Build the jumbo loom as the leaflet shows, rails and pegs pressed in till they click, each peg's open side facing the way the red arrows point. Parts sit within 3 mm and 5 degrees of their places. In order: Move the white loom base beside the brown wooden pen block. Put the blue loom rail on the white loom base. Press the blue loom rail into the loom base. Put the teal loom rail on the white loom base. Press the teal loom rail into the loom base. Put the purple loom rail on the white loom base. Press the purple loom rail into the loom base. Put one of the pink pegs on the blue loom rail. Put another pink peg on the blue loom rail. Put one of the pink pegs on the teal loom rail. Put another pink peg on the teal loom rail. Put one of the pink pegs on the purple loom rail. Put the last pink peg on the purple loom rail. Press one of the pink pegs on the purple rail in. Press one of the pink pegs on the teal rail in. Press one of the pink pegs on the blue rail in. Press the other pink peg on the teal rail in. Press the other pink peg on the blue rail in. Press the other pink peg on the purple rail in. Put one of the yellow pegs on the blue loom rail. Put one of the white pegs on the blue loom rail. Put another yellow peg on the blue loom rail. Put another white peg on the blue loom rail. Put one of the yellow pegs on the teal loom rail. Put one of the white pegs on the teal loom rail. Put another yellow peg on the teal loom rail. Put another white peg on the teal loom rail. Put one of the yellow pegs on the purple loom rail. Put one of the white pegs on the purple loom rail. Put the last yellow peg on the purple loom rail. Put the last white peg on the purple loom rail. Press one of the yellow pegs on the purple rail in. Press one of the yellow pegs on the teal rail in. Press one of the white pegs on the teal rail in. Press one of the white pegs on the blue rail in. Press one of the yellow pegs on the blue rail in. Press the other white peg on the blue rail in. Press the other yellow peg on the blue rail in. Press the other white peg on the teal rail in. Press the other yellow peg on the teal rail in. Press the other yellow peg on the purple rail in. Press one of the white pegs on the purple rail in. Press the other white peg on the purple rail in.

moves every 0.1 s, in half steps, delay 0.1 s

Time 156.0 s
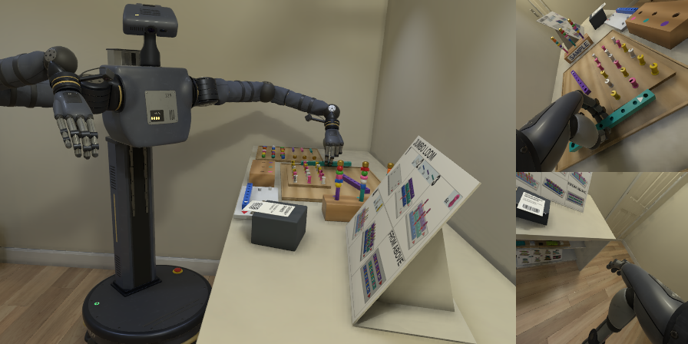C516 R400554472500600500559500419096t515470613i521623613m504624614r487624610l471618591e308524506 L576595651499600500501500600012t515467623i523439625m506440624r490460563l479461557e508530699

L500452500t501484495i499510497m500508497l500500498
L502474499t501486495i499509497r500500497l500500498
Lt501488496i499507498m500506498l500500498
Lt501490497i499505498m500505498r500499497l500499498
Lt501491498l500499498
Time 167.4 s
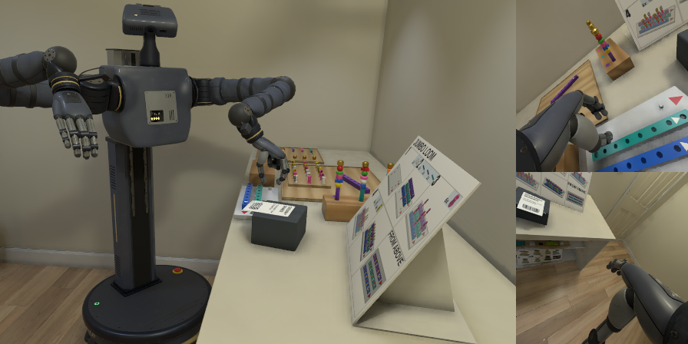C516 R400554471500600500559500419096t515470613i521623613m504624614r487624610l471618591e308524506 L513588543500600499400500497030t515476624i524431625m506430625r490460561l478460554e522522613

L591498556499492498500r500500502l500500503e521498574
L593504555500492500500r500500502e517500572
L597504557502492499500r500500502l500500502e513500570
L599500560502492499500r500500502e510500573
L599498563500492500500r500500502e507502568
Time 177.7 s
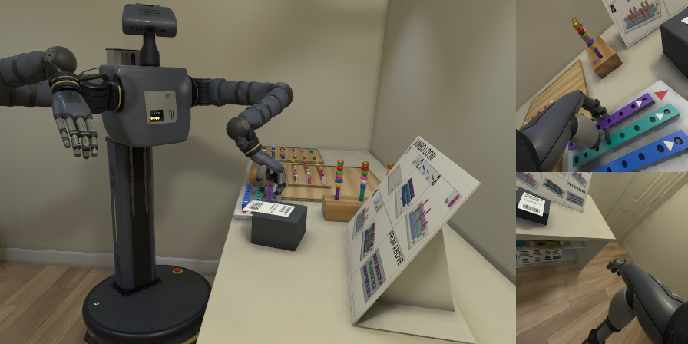C516 R400554472500600500559500419096t515470613i521623613m504624614r487624610l471618591e308524506 L512598537500600499400500501012t515467624i524440625m506439625r490460560l479461554e520528608

Lt502486496i498508498m500506498r500499498l500499498
Lt501488496i499507498m499505498
Ll500499499
Lr499499499l500499499
Lt502484495i498508497m500506498
Lt502486496i499507498r500499499
L500506503t500495499i500502499m500502499r501500500
L501496504t500501500i500499500m500499500l500501500
L500486503t500502500i500498500m500498500r500501501
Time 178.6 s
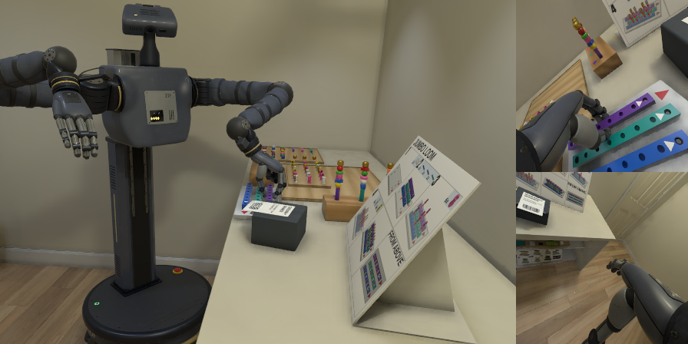C516 R400554472500600500559500419096t515470613i521623613m504624614r487624610l471618591e308524506 L512598537500600499400500501013t515468624i524440625m506439625r490459557l478459551e520527608

L500478503t499503500i500497500m500497500
L500482500i500498500
Lt500501500i500496500r500500502l501500502
Lm500499500r500500504l501501505
L499500498m500499500r500501504
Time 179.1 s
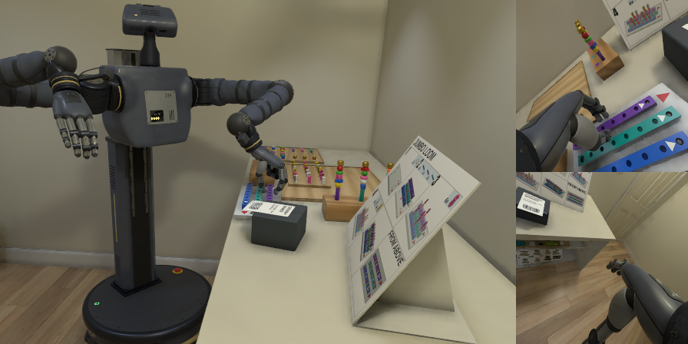C516 R400554472500600500559500419096t515470613i521623613m504624614r487624610l471618591e308524506 L512594538500600500400500501021t515471624i524435625m506436625r491460559l479460553e520526609

Lr500500505
R498492501e500494500 L498492501m500499500r500500504l500500502e500488500
R498480501e500482500 L500482500e500476500
R500466500e500466500 L500468500r499500502l500500502e500466500
R501456502e500456500 L500456500l500500502e501458502
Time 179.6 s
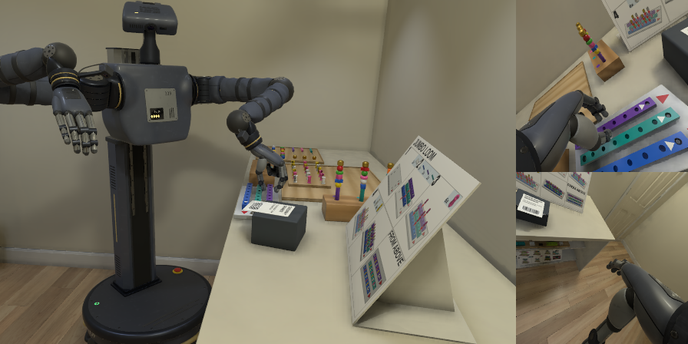C516 R400551471500600500559500419096t515470613i521623613m504624614r487624610l471618591e308523506 L512592537500600500400500501022t515472624i524434625m506434625r491460565l479461557e520523608

R501446502e502454499 L501446502r500500501e501450502
R501446502e503458498 L501444502e502448503
R500452500e503458498 L501452502e501454502
R500456500e502456499 L500456500e501456502
R500456500e500454500 L500456500e500456500
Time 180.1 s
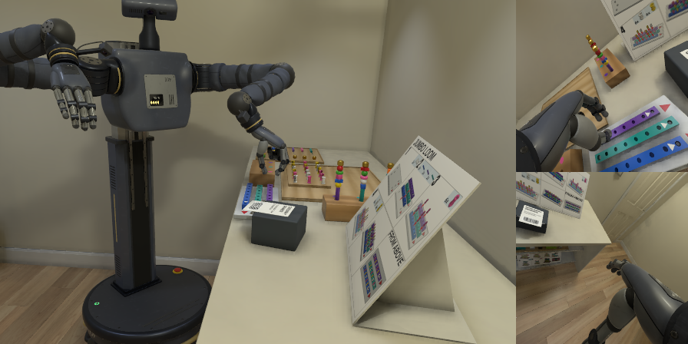C516 R400538472500600500559500419096t515470613i521623613m504624614r487624610l471618591e309511506 L512578538500600500400500501022t515472624i524434625m506434625r490460566l478461559e520511609

R500454500e500454500 L500454500e500454500
R500454500e500454500 L498456501e500454500
R500454500e500454500 L500454500e500454500
R500456500e500454500 L500454500e501454502
R500456500e498454501 L500456500e501456502
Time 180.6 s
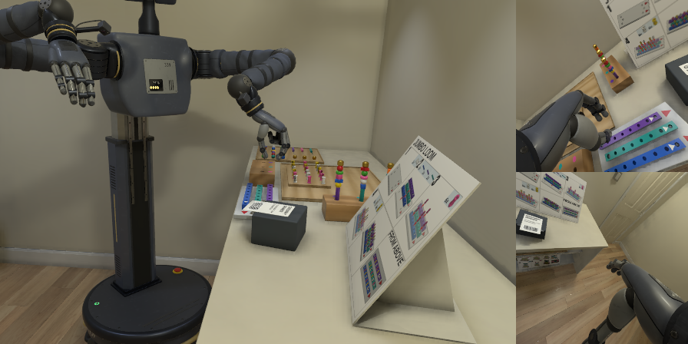C516 R400526472500600500559500419096t515470613i521623613m504624614r487624610l471618591e309499506 L512566538500600500400500501022t515472624i524434625m506434625r490460566l479461559e520498609

R500460500e497452502 L500462500e500458500
R500472500e498458504 L500472500e500466500
R500486500e497476502 L500486500e500482500
hold
hold
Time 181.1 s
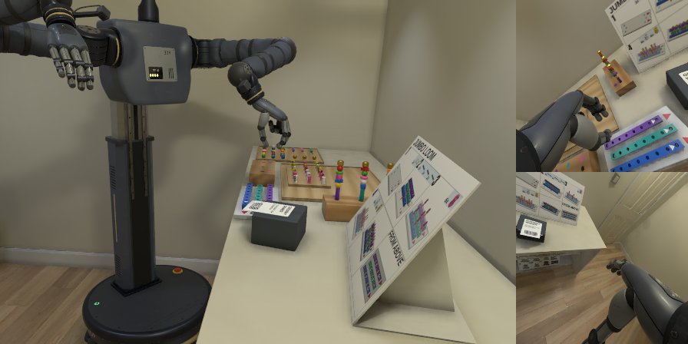C516 R400518472500600500559500419096t515470613i521623613m504624614r487624610l471618591e308488506 L512558538500600500400500501022t515472624i524434625m506434625r490460566l479461559e520489608

R501500502
hold
L500498503
L507504515500504500500
L517512532500508500500
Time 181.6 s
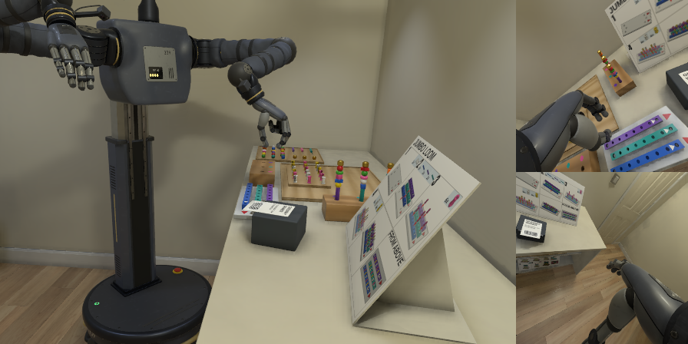C516 R400518472500600500559500419096t515470613i521623613m504624614r487624610l471618591e308488506 L512558538500600500400500502022t515472624i524434625m506434625r490460566l479461559e520489608

L529524558500512500500
L540532582498516501500e532504591
L544536594498518501500e531502610
Re500500500 L543532593500520500500e524504610
L542530588502520499500e516508613
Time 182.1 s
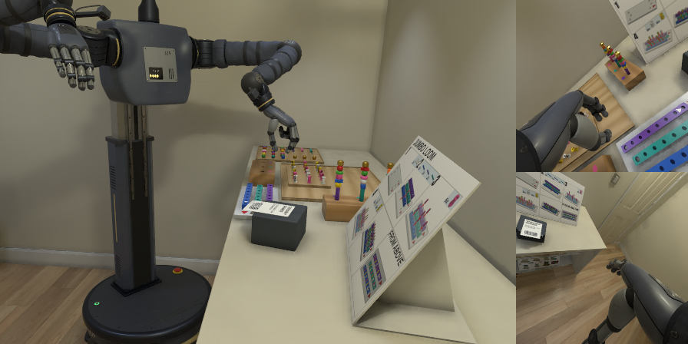C516 R400519472500600500559500419096t515470613i521623613m504624614r487624610l471618591e308489506 L521566557500600499401500515022t515472624i524434625m506434625r490460566l479461559e527490628

R496500498 L544530587500520500500e506508614
R497502500 L542532588500520500500e499506617
L543528586500520500500e490506608
L542530588500520500500e481508613
L542534591500520500500
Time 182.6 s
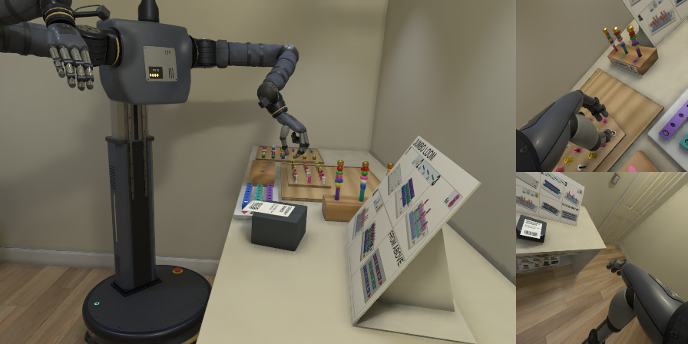C516 R400518472500600500559500419096t515470613i521623613m504624614r487624610l471618591e308488506 L533574580500600500406500534022t515472624i524434625m506434625r490460566l479461559e527492658

R500500500 L539534591500518500500
L538534586500518500500e457522601
L540532588500520500500e453516594
L542530591500520500500e448508587
L538536582500518500500e455506567
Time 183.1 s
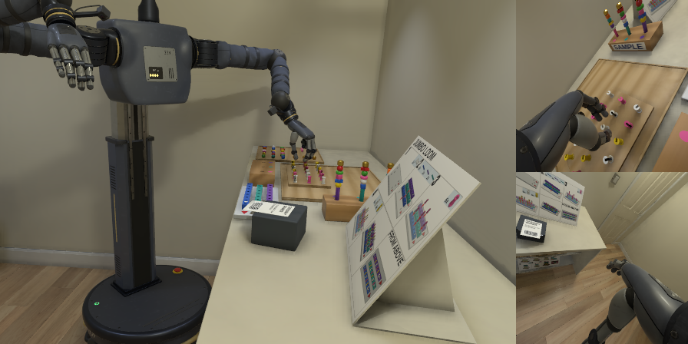C516 R400518472500600500559500419096t515470613i521623613m504624614r487624610l471618591e308488506 L543583605500600500414500550022t515472624i524434625m506434625r490460566l479461559e517496686

L531546570500518500500
L522546546500514500500
L513542523500510500500
L505526506
L501510502500502500500
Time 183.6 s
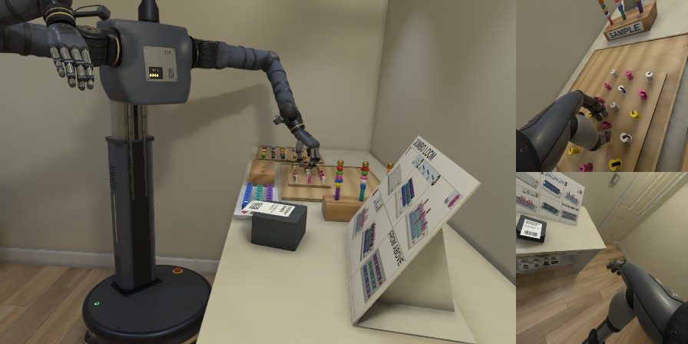C516 R400518472500600500559500419096t515470613i521623613m504624614r487624610l471618591e308488506 L549594618500600500421499561022t515472624i524434625m506434625r490460566l479461559e511498695

hold
hold
L500506500
L503512500t500497500i500504500m500503500
Li500505500m500504500
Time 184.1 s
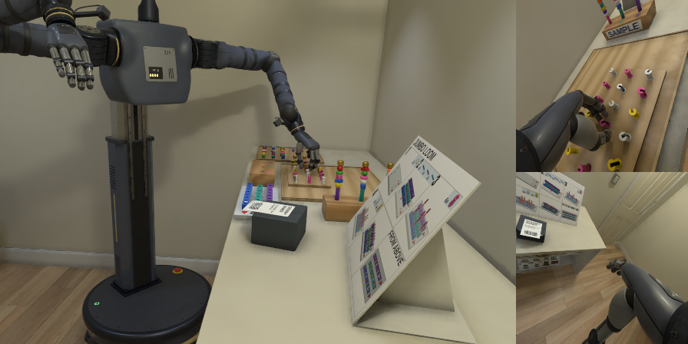C516 R400518472500600500559500419096t515470613i521623613m504624614r487624610l471618591e308488506 L549596618500600500421500562022t515472624i524434625m506434625r490460566l479461559e511498695

Lt500497501i500505500m500504501
Lt500497501i499506500m500504501
Lt500496500i499506500m500505500
Lt500494500i500506500m500506500
L500500500t500494500i500506500m500506500
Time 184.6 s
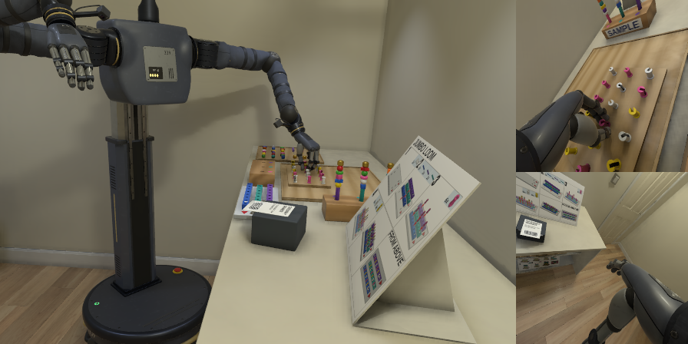C516 R400518472500600500559500419096t515470613i521623613m504624614r487624610l471618591e308488506 L549596618500600500421500562008t515466625i523443626m506442626r490460566l479461559e512498694

Lt500495500i500506500m500506500
Lt500497499i499502499m500502498
Lt501492497i499503498m500504497r500500498l500500498
Lt501491496i499503497r500500497l501500497
L500494500t501493497i500499498m500503498r500500497
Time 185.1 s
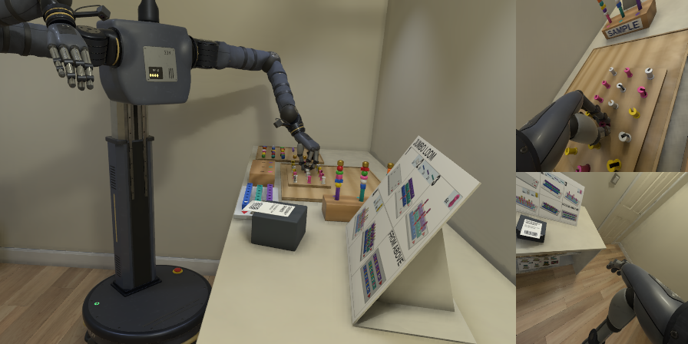C516 R400518472500600500559500419096t515470613i521623613m504624614r487624610l471618591e308488506 L549596618500600500421500562003t515464625i523448626m506444626r490460565l478461558e512498694

L501482502t501494498i500500498r500500497l501499498
L504466499500496500500t501496499i499502499r500500497l500500498
L502456496500490500500t500496499r500500497l500500498
L490450480500486500500
L474454467500482500500
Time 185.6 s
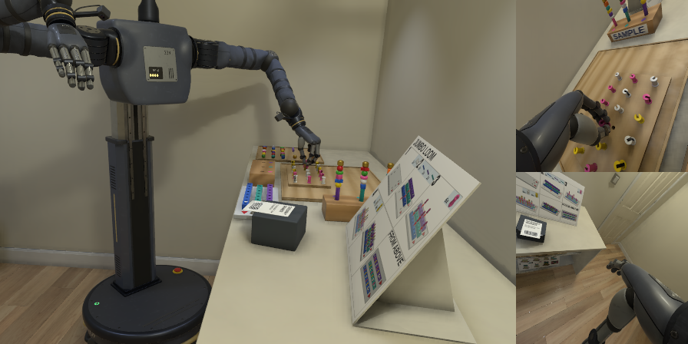C516 R400518472500600500559500419096t515470613i521623613m504624614r487624610l471618591e308488506 L550589618500600500418500558003t516463624i524446625m507444625r490460560l479460554e510497696

L456470446500480500500r499499499l500499499
L442488431500478500500
L432498421500478500500t500494498m499504498r500499499l500499499e552506417
L428498419500478500500t500493498m499505498r500499498l500499499
L428500422500478500500i499503499l500499498
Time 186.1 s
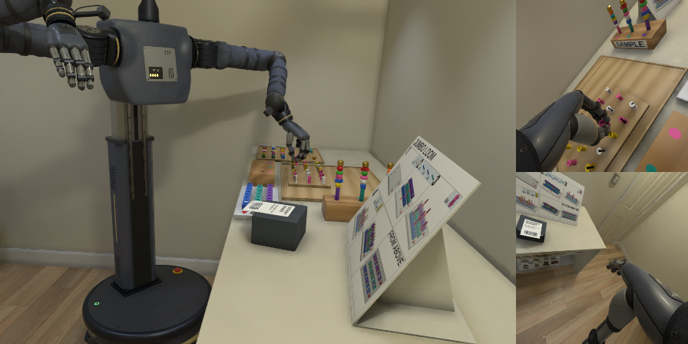C516 R400518472500600500559500419096t515470613i521623613m504624614r487624610l471618591e308488506 L536583601500600500409500541003t515463624i523446625m506444625r490459559l478459553e517498686

R500500500 L429502426500476500500r500499498
L427502425500476500500e532526374
L424502420501478502500r500499499e522528365
L424500417501478502500e509530360
L424502417500476500500e496532360
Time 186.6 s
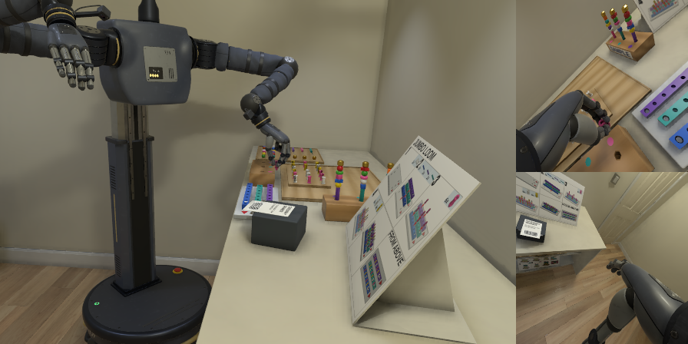C516 R400518472500600500559500419096t515470613i521623613m504624614r487624610l471618591e308489506 L516584579499600499402500521002t515463624i523446625m506444625r490458557l478458551e527504655

L426502416500476500500e483534362
L428502419502478499500e471538373
L438506429500480500500e464536394
L449516443500482500500e464532417
L472526466500484500500
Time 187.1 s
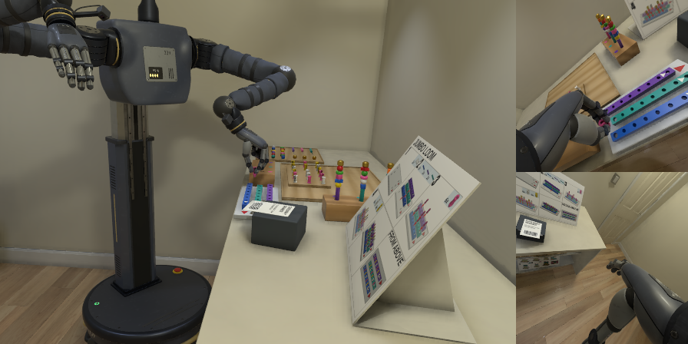C516 R400518471500600500559500419096t515470613i521623613m504624614r487624610l471618591e308489506 L498585558500600500400500500002t515462624i523446625m506444625r490458556l478458551e522514620

L489532486500488500500
L498522497
L500508500t499496499i500502499m500503499
Lr500500501l501500501
R497500500 L500500500l501501501
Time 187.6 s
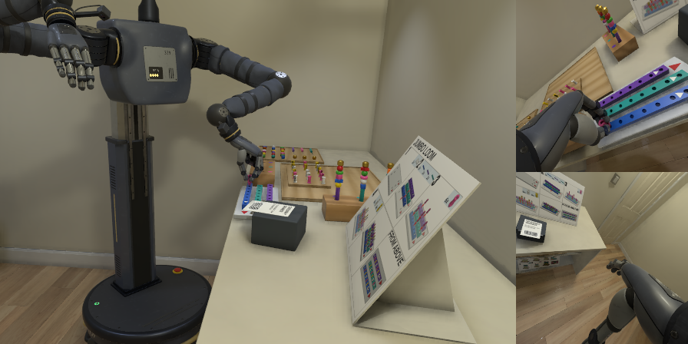C516 R400518472500600500559500419096t515470613i521623613m504624614r487624610l471618591e308488506 L495590555500600500400500493002t515463624i524446625m506444625r490458557l478458551e518519613

hold
L500500500500502500500
R503500500 L501502502504510502500
L501504502508518501500
L500506500
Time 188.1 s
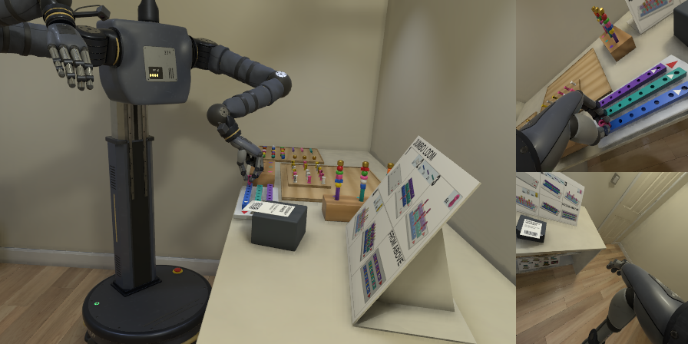C516 R400518471500600500559500419096t515470613i521623613m504624614r487624610l471618591e308488506 L496590555499600502400499498002t515463624i524447625m506444626r490458558l479459552e518519613

L500506500
hold
L501502502500500500500
hold
hold
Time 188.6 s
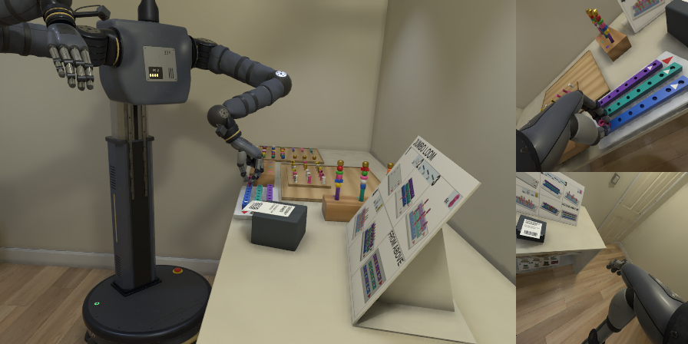C516 R400518471500600500559500419096t515470613i521623613m504624614r487624610l471618591e308488506 L496591555500600504400500501002t515463624i524447625m506444626r490458558l479459552e518518613

L498502501
L497504500
hold
L500500500t499497499i500501500r500500501l500500501
Lt500499500m500501500r500500501l500500501
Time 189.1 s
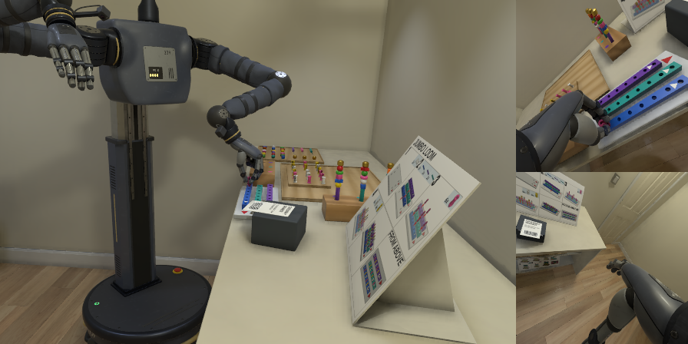C516 R400518471500600500559500419096t515470613i521623613m504624614r487624610l471618591e308488506 L495592555500600504400500501002t515463624i524447625m506444626r490458558l479459552e518519613

Lt500501500i500499500m500499500r500500499l500500499
Lt500502500i500498500m500498500r500500499l500500499
Lt500503500i500496500m500496500
Lt500504500i500495500m500495500
Lt500504500i500492500m500495500r500500503l500500502
Lt500503500i500494500r500501504l501501505
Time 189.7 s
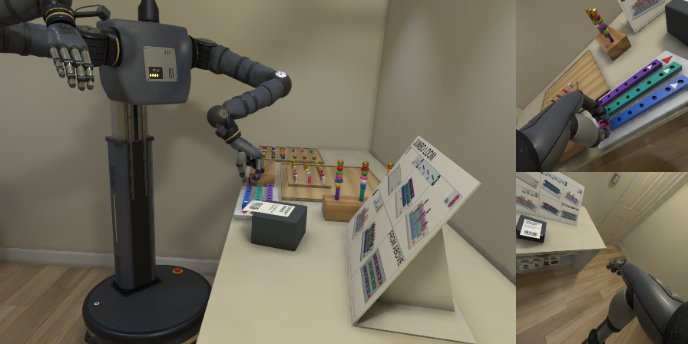C516 R400518471500600500559500419096t515470613i521623613m504624614r487624610l471618591e308488506 L495592555500600504400500501010t515466624i524443625m506440626r490458557l478459552e518519613

Lt500502500
Ll500500503
L498498501r500500502l500500502
L498488501
L500476503r500500502
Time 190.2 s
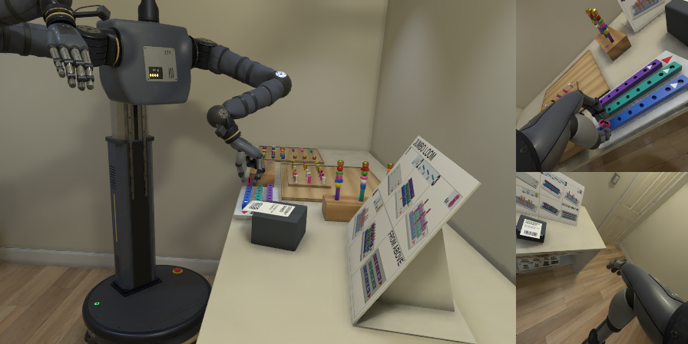C516 R400518471500600500559500419096t515470613i521623613m504624614r487624610l471618591e308488506 L495591555500600504400500501018t515469624i524437625m506436626r490459562l479460558e518519613

L503470508500494500500r500500502l500500501e507482502
L511470517500484500500t500503500i500497500m501498499
L524478537500478500500r500500502l500501501
L537488558500472500500
L547496572500468500500r500501501e523494563
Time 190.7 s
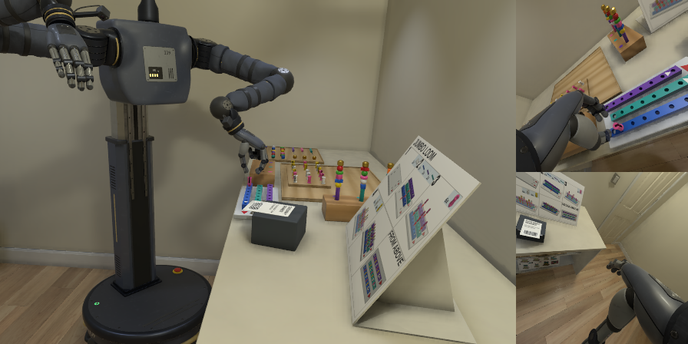C516 R400519471500600500559500419096t515470613i521623613m504624614r487624610l471618591e308488506 L499584561499600503401500489022t515472624i524434625m507435625r490459565l478461559e521516616

L554498580500464500500e522492571
L557500585500462500500e519494581
L557502587500462500500e516494586
R498500501 L556502590499462498500e511490587
L556502590499462498500e507488588
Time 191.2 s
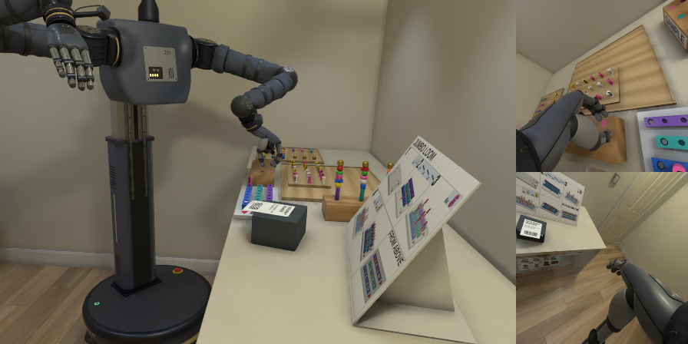C516 R400519471500600500559500419096t515470613i521623613m504624614r487624610l471618591e308488506 L513584583498600502410499456023t515472624i524434625m507435625r490460566l478461559e526514637

L557504587500462500500e502486584
L558502586500462500500
L562498584500464500500
L560496582499464498500
L559494583500462497500
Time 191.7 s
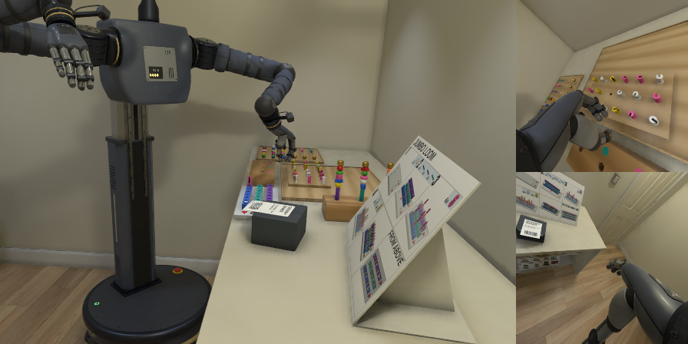C516 R400518472500600500559500419096t515470613i521623613m504624614r487624610l471618591e308488506 L528585607498600501430499428023t515472624i524434625m507434625r490460566l478461559e525510660

L560496585502462499500
L561498587500462500500e483478561
L564502587499464498500e483478553
L559506581500464497500e484486542
L552510571502466499500e487492530
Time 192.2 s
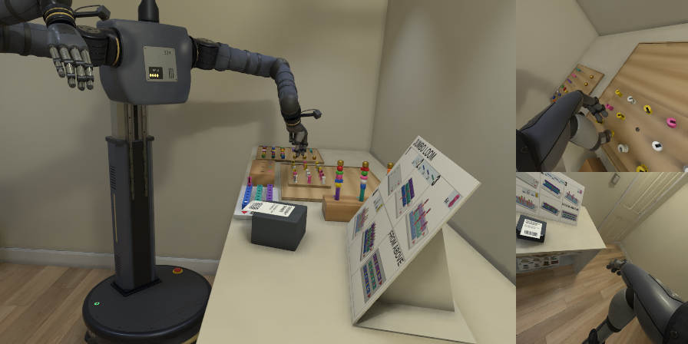C516 R400518472500600500559500419096t515470613i521623613m504624614r487624610l471618591e308488506 L545584630499600500459499409023t515472624i524434625m507434625r490460566l478461559e521505677

L536524553500468500500e494500512
L520540533499472498500
L508544514500478497500
L502538503502486499500
L500522500500492500500
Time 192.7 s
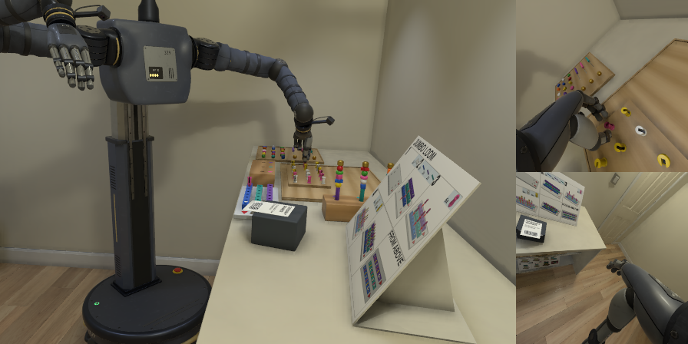C516 R400518472500600500559500419096t515470613i521623613m504624614r487624610l471618591e308488506 L551593640500600500484500401023t515472624i524434625m507434625r490460566l478461559e519506680

hold
L500500500500500500500
hold
L499500498
L498506497
L498512497
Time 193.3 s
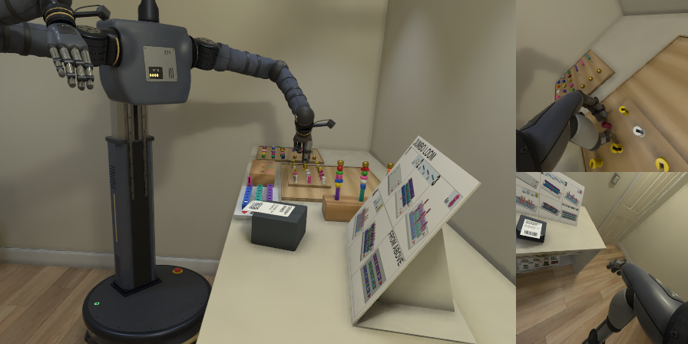C516 R400518472500600500559500419096t515470613i521623613m504624614r487624610l471618591e308488506 L551595640500600500486500401023t515472624i524434625m507434625r490460566l478461559e520507678

hold
L500502500
Lt500496500i500503500m500503500
Lt500495500i500504500m500504500
Li500504500
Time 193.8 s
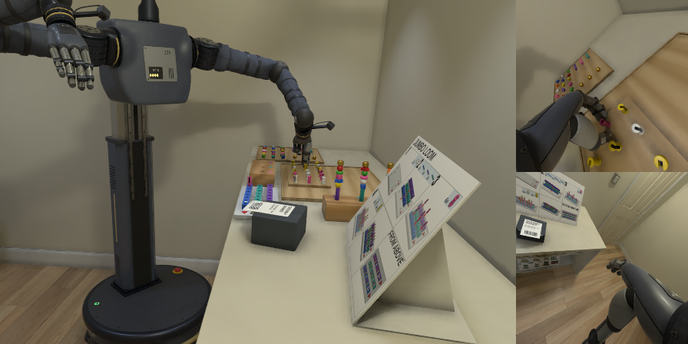C516 R400518472500600500559500419096t515470613i521623613m504624614r487624610l471618591e308488506 L551596640500600500486500401023t515472624i524434625m507435625r490460566l478461559e520508677

Lt500496500i500504500m500504500
Lt500496500i500504500m500504500
Li500504500m500504500
Lt500496500i500505500m500504500
Lt500496500i500505500m500504500
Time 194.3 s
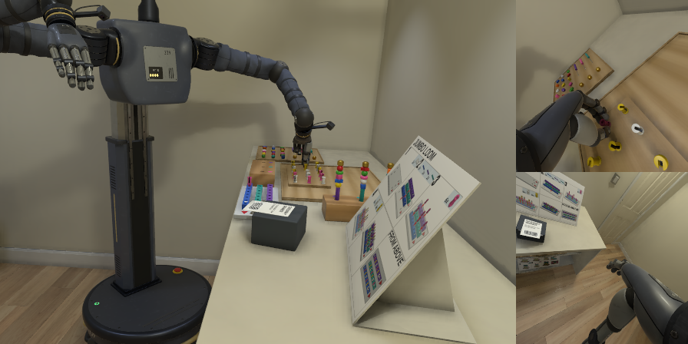C516 R400518472500600500559500419096t515470613i521623613m504624614r487624610l471618591e308488506 L551596640500600500486500401008t515465624i524441625m507442625r490460566l478461559e520508677

L500498500t500500501i500505500m500505500
L500492500t500498499i499501499m500501499
L500482500500502500500t501492497i499502498m499502498r500499498l501499498
L498464501500508500500t501489496r500500497
L494452499500516500500t501491497i499504499m500503499l501500497
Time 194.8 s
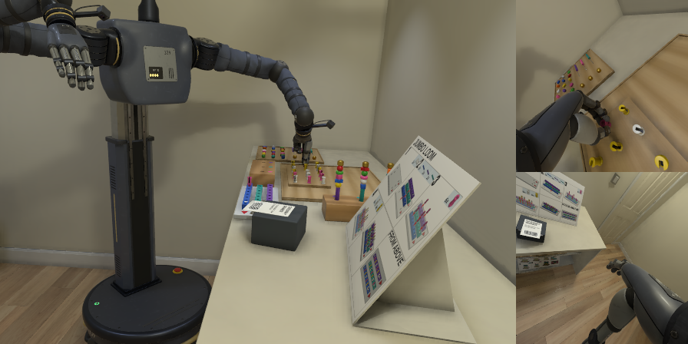C516 R400518472500600500559500419096t515470613i521623613m504624614r487624610l471618591e308488506 L551594640500600500486500401004t515463624i524444625m506444625r490460565l479461559e520507678

L488450484500524500500t501493498r500500497l500500498
L479456463500532500500m500503499r500500497l500500498
L467472440500534500500r500500497l500500498
L455488418500536500500e518504458
L450502408501538502500r499500497l500499498
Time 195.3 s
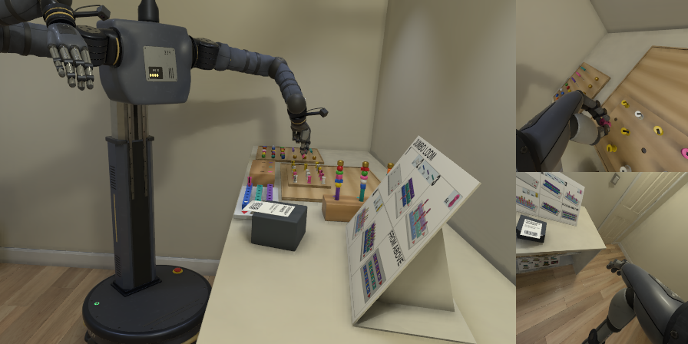C516 R400518472500600500559500419096t515470613i521623613m504624614r487624610l471618591e308488506 L546583633500600500463500407002t515461624i524444626m506444625r491460561l479460555e519504680

L448508406501538502500
L446508403500538500500r500499498l500499498
L443504400500538500500
L446502403500538500500e514516419
L448502406498540501500r500499499l500499499e509512423
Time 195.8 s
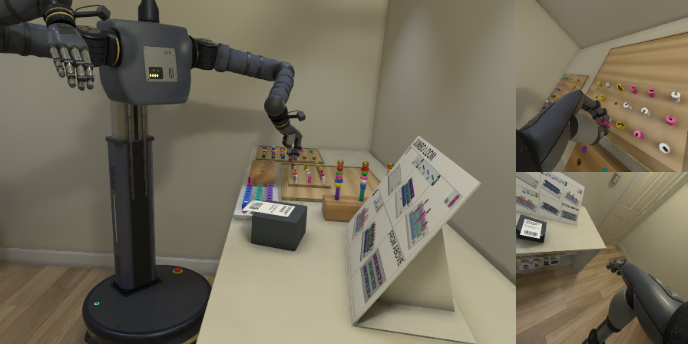C516 R400518472500600500559500419096t515470613i521623613m504624614r487624610l471618591e308489506 L533584607500600500433500426002t515461624i524444626m506444625r490459558l478459552e525510662

R500500500 L446498406498540501500e504510416
L443496405500538500500
L447496404500538500500r499499499
L454498404500538500500
L452500404500540500500e488500416
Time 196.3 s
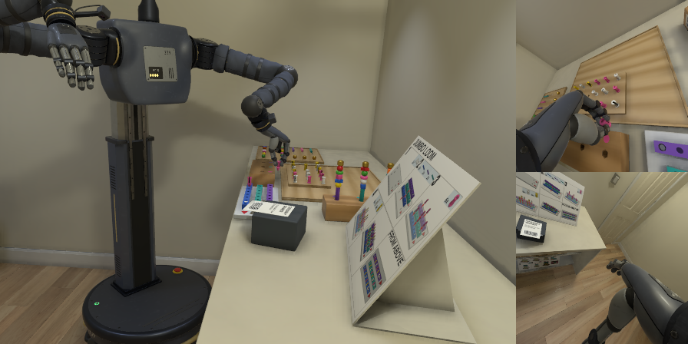C516 R400518472500600500559500419096t515470613i521623613m504624614r487624610l471618591e308488506 L519584581500600501411500455002t515461624i524444626m506444625r490458557l478458551e526513639

L448502406498540501500
L447500407498538501500
L448500409500538500500
L448500409500538500500e473496425
L449500410500538500500e471492429
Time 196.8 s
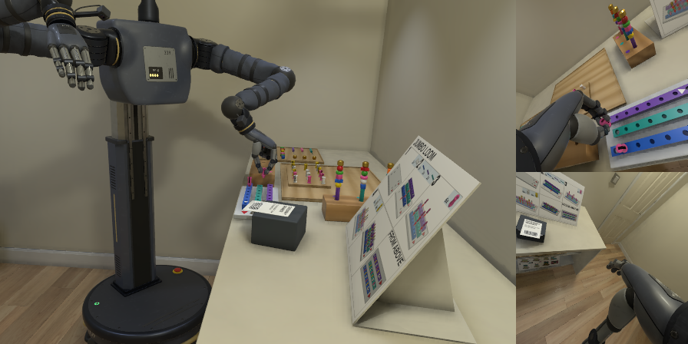C516 R400518472500600500559500419096t515470613i521623613m504624614r487624610l471618591e308488506 L505584555500600501401500490002t515461624i524444626m506444625r490458556l478458551e521514617

L454504420500536500500e472500443
L461514436498534501500e476504458
L475526461498528501500e485506477
L488532484497520500500
L496524498498510501500
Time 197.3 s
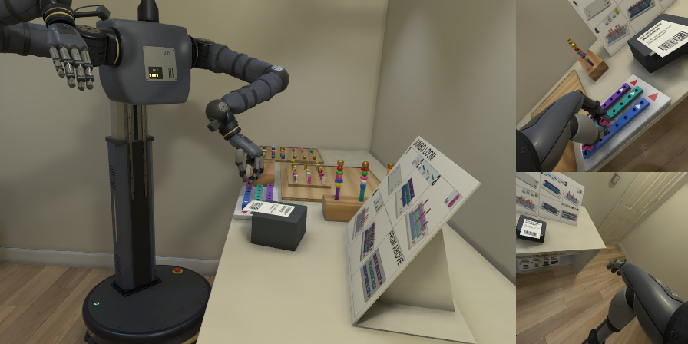C516 R400518471500600500559500419096t515470613i521623613m504624614r487624610l471618591e308488506 L495587536500600502402500521002t515461624i524444626m506444625r490458556l478458551e515514603

L501510502500504500500
hold
hold
L499500498496502498500
L500502497494506495500
